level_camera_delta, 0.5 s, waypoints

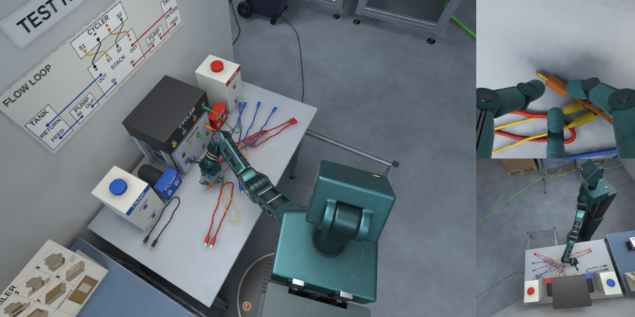R -202 1187 581, -11 99 -13, 65 17 74, 27, tips 0 -22 153, 19 11 153, -19 11 153. Base. Camera 2055, -6 86 50, 100 6 0

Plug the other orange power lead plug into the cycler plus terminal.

R501533498500502500497t500501500i497498500m503498500 B500500500
